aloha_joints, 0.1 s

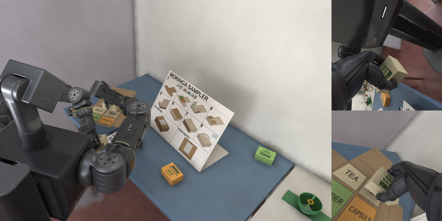R joints 85 1 -92 67 44 -70 75, 641 81 872, 12 0 -99, 99 1 12, 53, tips 13 5 104, 18 71 105, 4 71 105, -11 71 102, -23 71 92. L joints 85 34 -84 123 129 -62 -91, 288 -28 945, 2 -47 -88, 95 29 -14, 53, tips 13 -8 105, 17 -73 106, 4 -73 105, -11 -73 102, -23 -74 92. Torso joints 629. Base. Camera -355 -483 1709, 76 20 -62, 28 -96 4
[1.487, 0.600, -1.463, 2.144, 2.251, -1.079, -1.587, 0.65, 0.013, -0.008, 0.105, 0.017, -0.073, 0.106, 0.004, -0.073, 0.105, -0.011, -0.073, 0.102, -0.023, -0.074, 0.092, 1.479, 0.018, -1.610, 1.165, 0.760, -1.221, 1.306, 0.66, 0.013, 0.005, 0.104, 0.018, 0.071, 0.105, 0.004, 0.071, 0.105, -0.011, 0.071, 0.102, -0.023, 0.071, 0.092, 0.629, 0.000, 0.000, 0.000]

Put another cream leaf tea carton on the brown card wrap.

[1.487, 0.600, -1.463, 2.144, 2.251, -1.079, -1.587, 0.47, 0.014, -0.026, 0.103, 0.018, -0.063, 0.105, 0.004, -0.068, 0.104, -0.011, -0.071, 0.102, -0.023, -0.076, 0.091, 1.439, 0.009, -1.648, 1.140, 0.732, -1.171, 1.328, 0.47, 0.012, 0.021, 0.103, 0.017, 0.063, 0.105, 0.004, 0.067, 0.105, -0.010, 0.069, 0.102, -0.023, 0.069, 0.092, 0.629, 0.000, 0.000, 0.000]
